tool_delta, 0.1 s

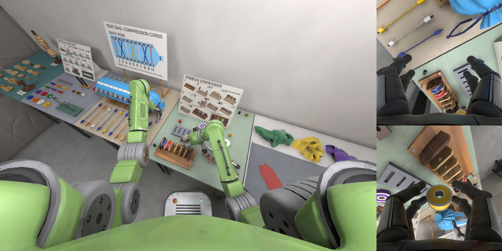R 0 689 329, -46 87 20, -81 -31 -50, 51, tips 18 -33 146, 18 33 146, -18 34 147, -18 -34 146. L -243 654 483, -5 100 7, 80 0 60, 110, tips 18 63 147, 18 -63 147, -18 -62 147, -18 63 147. Base. Head 0 57. Camera 823, 0 84 54, 100 0 0

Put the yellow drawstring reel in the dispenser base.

R495517507501503483501t500500500i500500500m500489498r500509498 L500500500500500500501i500500500m500500500r500500500 B500500500 E499500
